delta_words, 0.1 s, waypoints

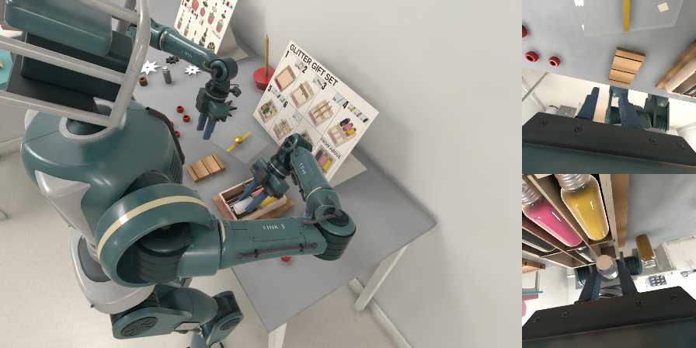R -40 792 542, -65 65 -39, 51 0 -86, 29. L -176 737 769, -36 91 -21, 51 0 -86, 35. Base. Camera 868, 0 78 63, 100 0 0

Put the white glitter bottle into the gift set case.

R down 4 close 5 L right 1 near 1 B500500500
